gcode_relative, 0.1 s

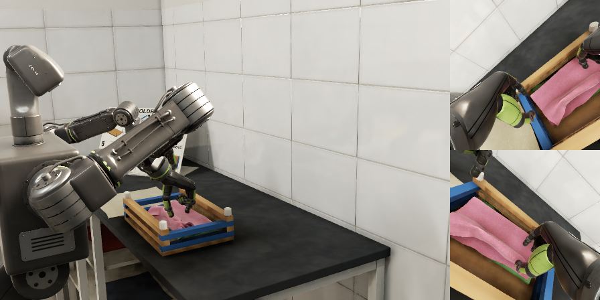R 416 109 75, 1 6 -100, 100 7 2, 21, tips 15 21 124, 15 71 125, 6 43 74, -10 41 66, -21 39 59. L 436 283 136, -8 -6 -100, -99 14 7, 23, tips 15 -20 124, 15 -73 125, 6 -44 74, -10 -40 66, -21 -39 60. Base. Camera -138 -1168 549, 47 85 -21, 87 -49 -3

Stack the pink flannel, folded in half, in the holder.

T1 G91 G1 X-0.8 Y0.2 Z-5.9 A0.0 B0.0 C0.0 S21.3
T1 M100 (thumb) 0.0 -6.3 1.7
T1 M100 (index) -0.9 7.9 1.7
T1 M100 (middle) -0.1 -0.1 1.6
T1 M100 (ring) 0.0 -1.0 0.3
T2 G91 G1 X-0.3 Y4.8 Z1.3 A0.0 B0.0 C0.0 S18.2
T2 M100 (thumb) 0.0 -6.8 -1.2
T2 M100 (index) 1.0 7.7 -1.2
